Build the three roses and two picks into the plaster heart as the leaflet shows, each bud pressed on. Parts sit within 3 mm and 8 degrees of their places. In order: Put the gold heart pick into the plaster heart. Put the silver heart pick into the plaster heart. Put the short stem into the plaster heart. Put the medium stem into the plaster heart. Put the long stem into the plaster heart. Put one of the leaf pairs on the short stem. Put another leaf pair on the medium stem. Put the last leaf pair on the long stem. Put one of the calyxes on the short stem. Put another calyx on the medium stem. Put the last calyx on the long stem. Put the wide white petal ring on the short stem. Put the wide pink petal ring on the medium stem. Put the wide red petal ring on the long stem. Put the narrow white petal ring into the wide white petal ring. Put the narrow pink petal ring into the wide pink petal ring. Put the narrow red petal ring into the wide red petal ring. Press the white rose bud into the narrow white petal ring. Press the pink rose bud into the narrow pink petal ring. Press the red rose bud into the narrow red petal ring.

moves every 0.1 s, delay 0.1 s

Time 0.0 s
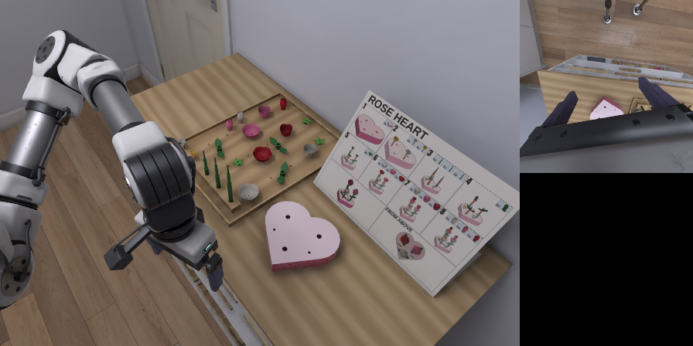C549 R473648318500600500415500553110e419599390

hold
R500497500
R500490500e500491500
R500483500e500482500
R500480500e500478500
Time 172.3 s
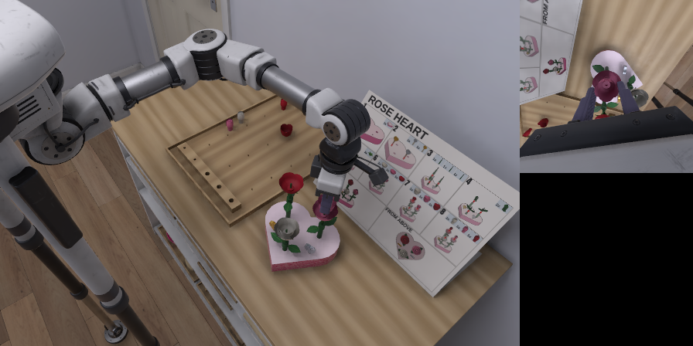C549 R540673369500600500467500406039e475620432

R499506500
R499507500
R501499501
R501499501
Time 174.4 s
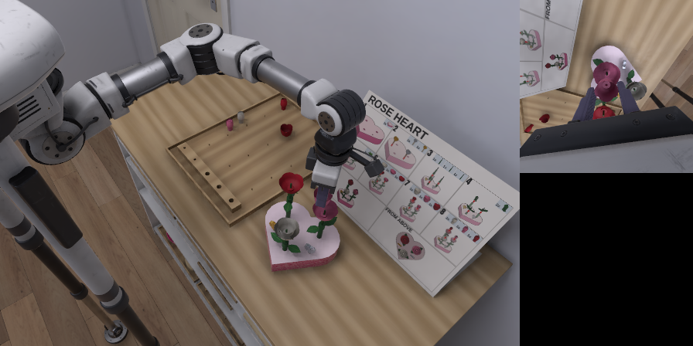C549 R537669370500600500467500406039e473618433

R504502497
R505502496
R504503497
R502505498
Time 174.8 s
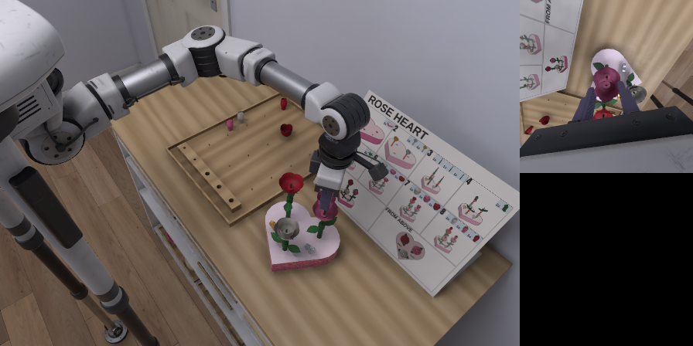C549 R539670369500600500467500406039e474619432

R500505500
R500505500
R500506500
R500506500
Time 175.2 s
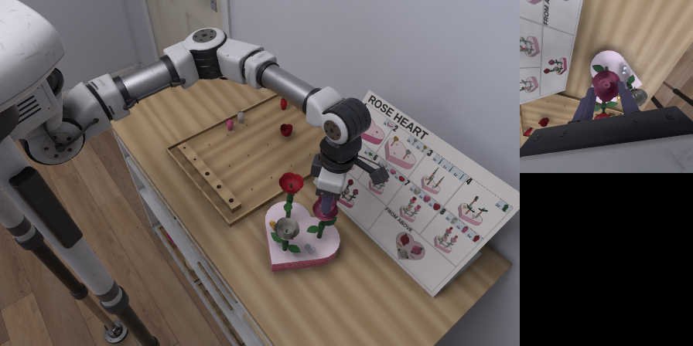C549 R540672368500600500467500406039e475620431

R500506500
R500506500
R500506500
R500506500
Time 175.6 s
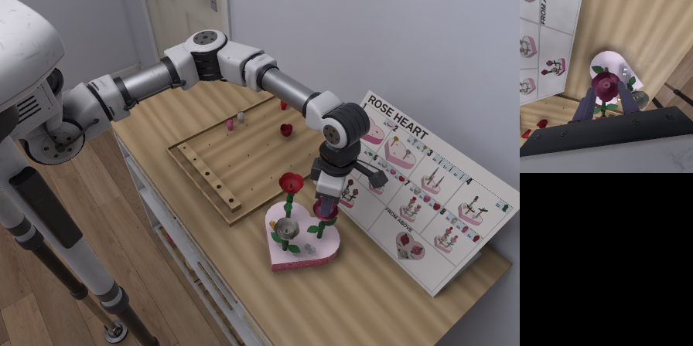C549 R540674368500600500467500406039e475621431

R500506500
R500505500
R500503500
R500501500500500500514
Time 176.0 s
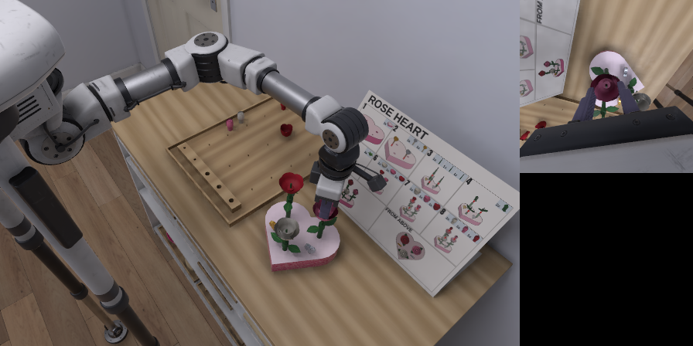C549 R540677368500600500467500406039e475622432

R500501500500500500511
hold
R500500500
hold
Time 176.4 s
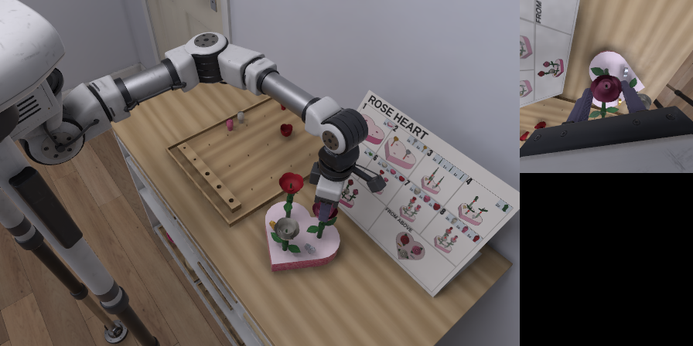C549 R540678368500600500467500406053e475622432

hold
hold
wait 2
R500493500
R501486501
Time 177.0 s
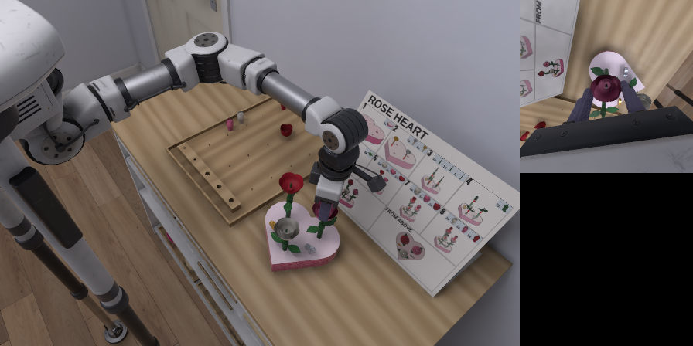C549 R540677368500600500467500406050e475622432

R502484508
R502486519500500500507
R502488534
R501490545500499500500
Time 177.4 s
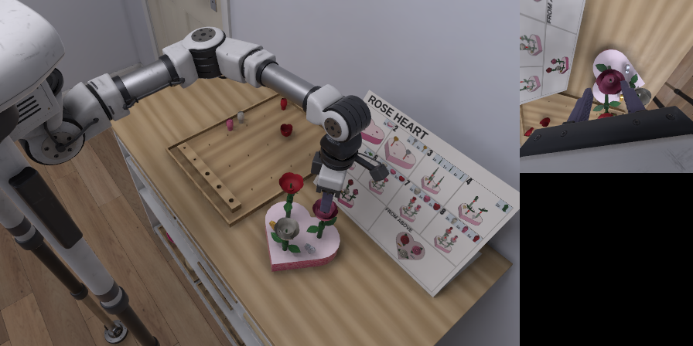C549 R540671372500600500467500406050e474619433

R498495552
R495500554500499500500
R494506552
R494510550500499500500
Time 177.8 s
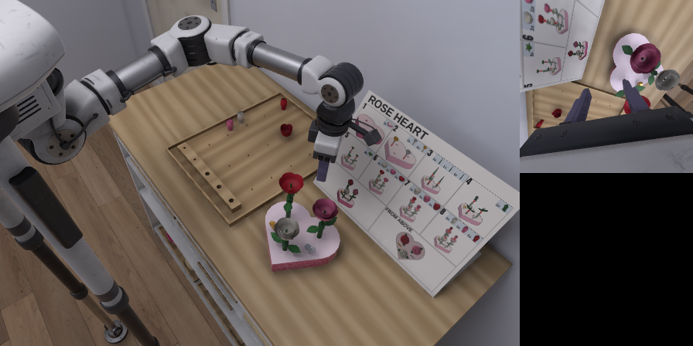C549 R540669393500600500468500405057e465618444

R492515550
R490518551500499500500e477513521
R489521550
R489523548500499500500
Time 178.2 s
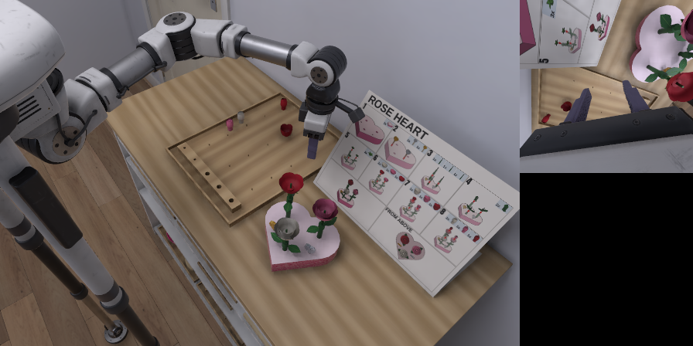C549 R536675414500600500469500405057e454622453

R488524546
R487525545501499500500
R485525545
R485525545500499500500
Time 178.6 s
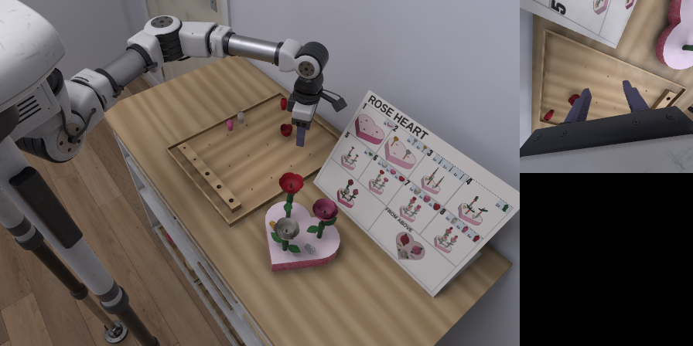C549 R531685434500600500470500405057e444628460

R486524545500498500500
R487523545
R491520544
R495517541
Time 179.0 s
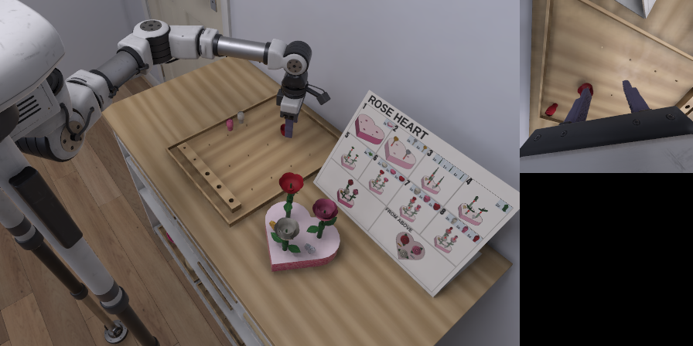C549 R525695453500600500472500404057e435633465

R498516529
R501514517
R501508507
hold
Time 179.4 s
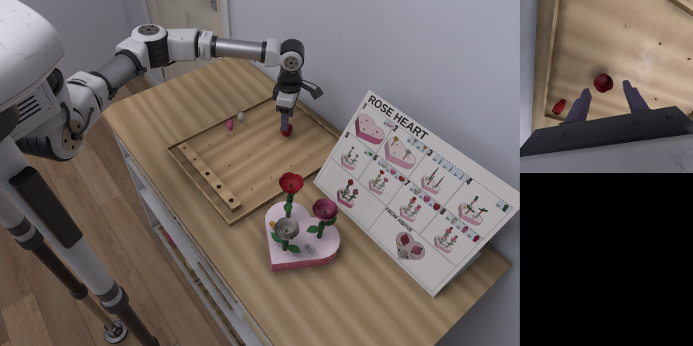C549 R523702466500600500472500404057e433636465

R500500500
hold
R501502500
R500509501
R500516502
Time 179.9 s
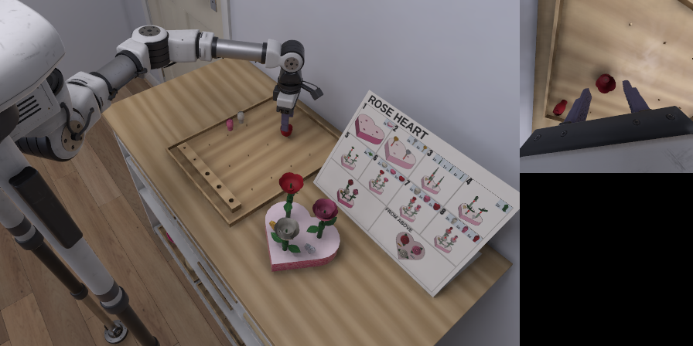C549 R524703467500600500472500404057e433636465

R499518502
R499515501
R500508501
R500503500
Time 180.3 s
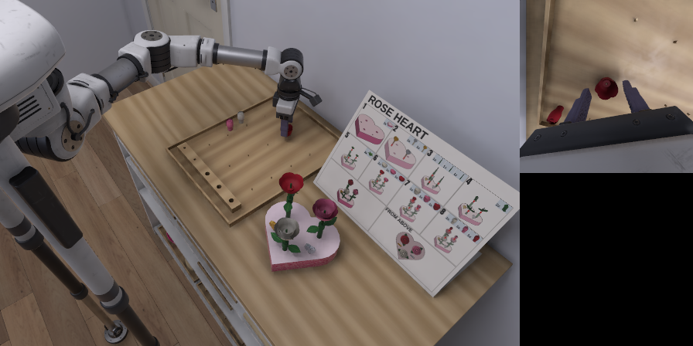C549 R523710468500600500472500404057e433639465

hold
R500500500500499500460
R500500500500499500460
R500500500500500500460
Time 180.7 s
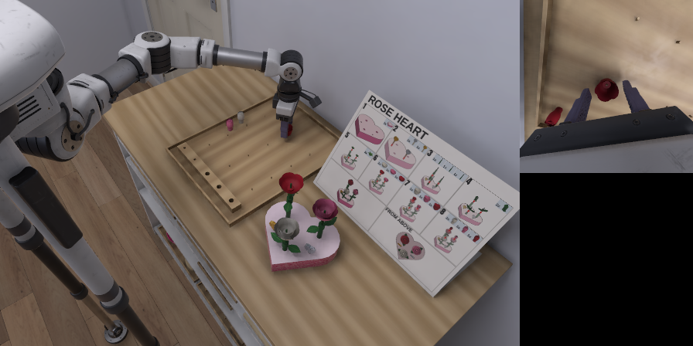C549 R523710468500600500473500404057e434640464

hold
R500500500500500500460
R500500500500500500490
R500500500500500500490
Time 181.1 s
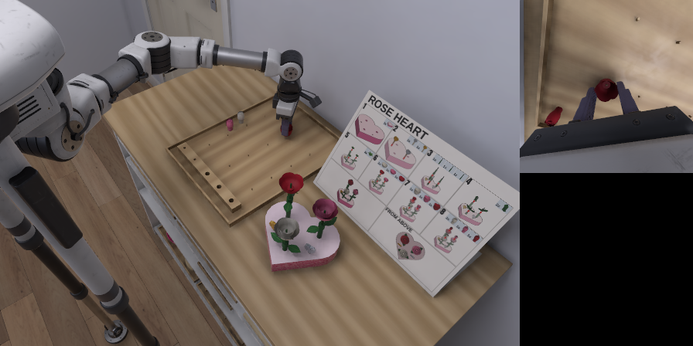C549 R524710468500600500473500404038e434640465

R500500500500500500490
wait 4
R500490499
R500480497
R500470486500499500500
R499465474500498501500
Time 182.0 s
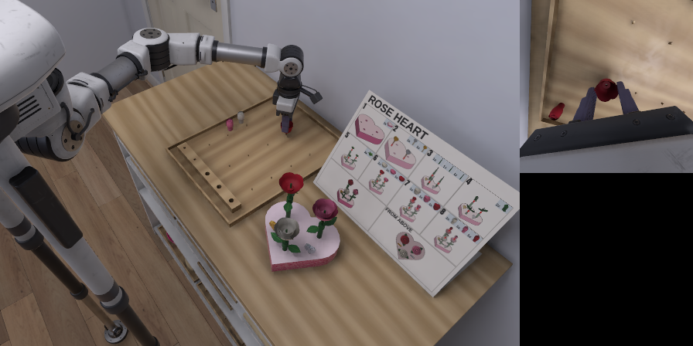C549 R523705467500600500473500404038e433638465

R499464463500497501500e501486500
R499465457500496500500
R498468455499495500500
R497470454499495500500
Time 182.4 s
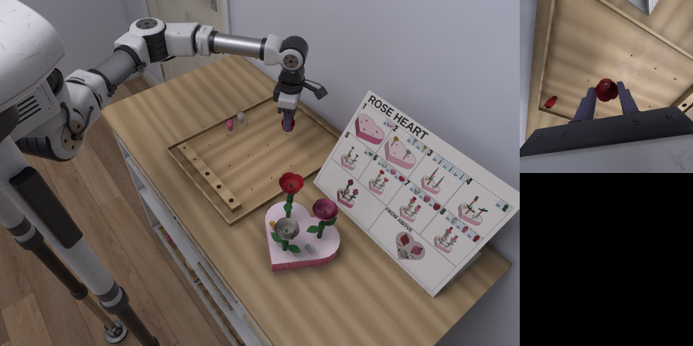C549 R523690451500600501478501403038e433631465

R497473453499495501500
R497473452500495501500
R497473450500496500500
R496473450500496500500
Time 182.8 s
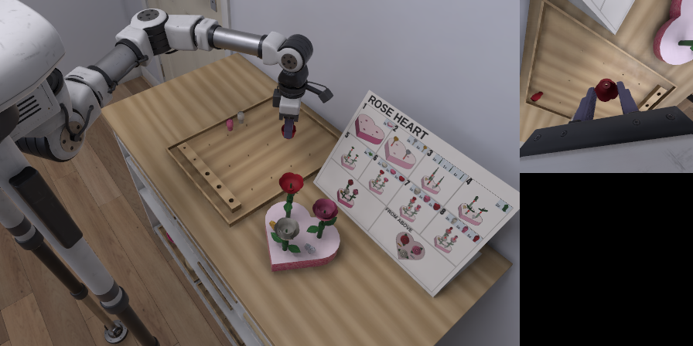C549 R522678430500600500485500401038e437625464

R496476449499495500500
R496477450499495500500
R497479450500495500500
R497480450500496501500
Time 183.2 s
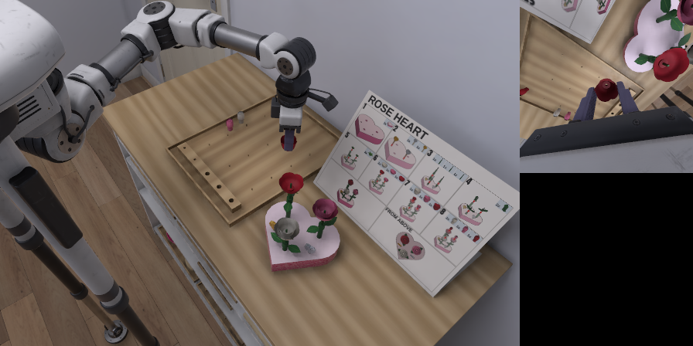C549 R520667409500600500492500400038e444618459

R498484450500496501500
R498488453499497500500e524494482
R499497465499498500500
R499505479
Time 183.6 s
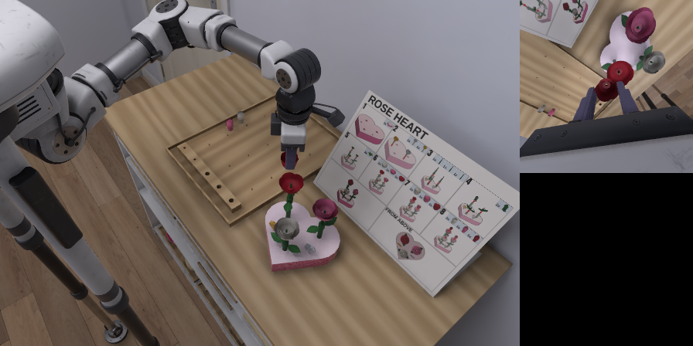C549 R520661389500600500497500400038e454613452

R500506491
hold
R500500500
hold
R500500500
R501501498
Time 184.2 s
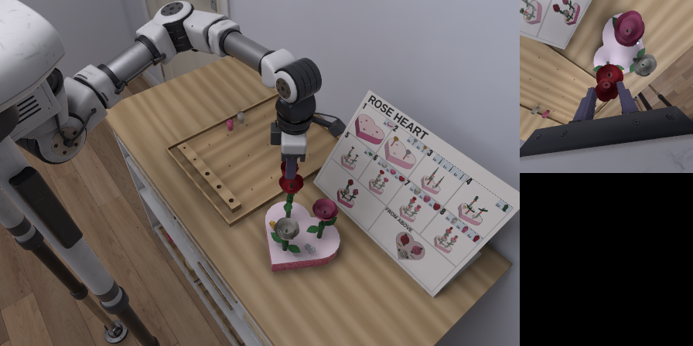C549 R520663385499600500498500400038e457614450

R502502497
R503503496
R503503496
R502504497
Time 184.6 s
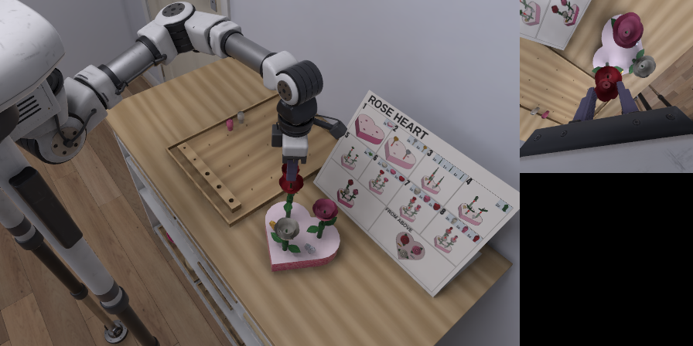C549 R520664384499600500498500400038e458614449

R500505499
R500506500
R500506500
R500506500
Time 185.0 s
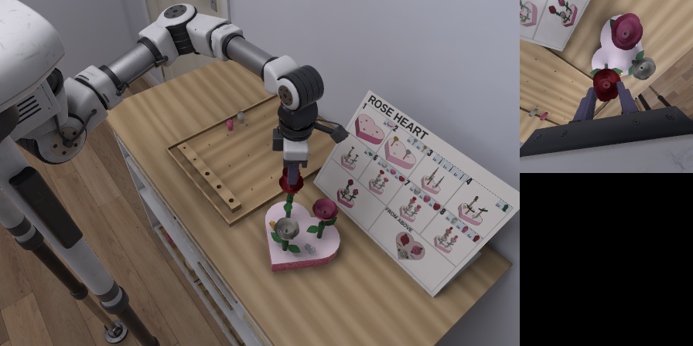C549 R521666383499600500498500400038e458615449

R500506500
R500506500
R500500500
R500499500
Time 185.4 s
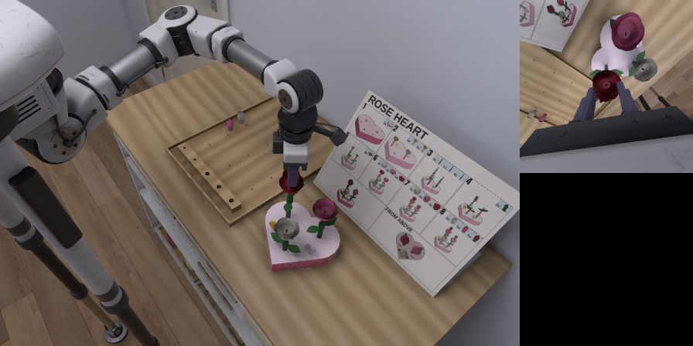C549 R521668383500600499498499400038e458616449

R500499500
hold
hold
hold
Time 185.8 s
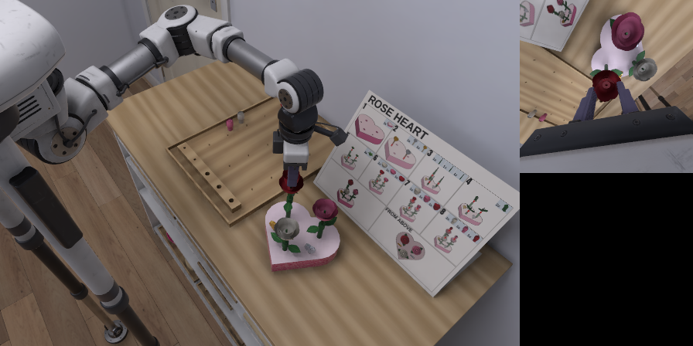C549 R521667383499600500498500400038e458616449

hold
R500498501
R500497501
R501498500
hold
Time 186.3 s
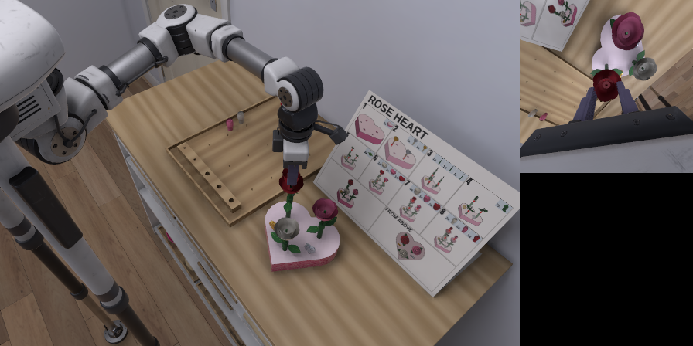C549 R521666383499600500498500400038e458615449

R501502500
R501504500
R501506500
R500506500
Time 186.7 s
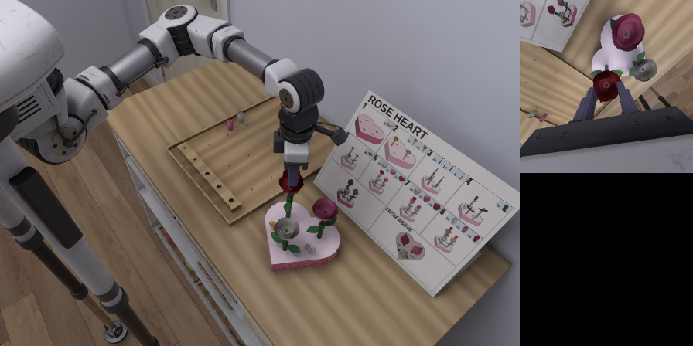C549 R521668383499600500498500400038e459615449

R500506500
R500506501
R500505500
R500503500
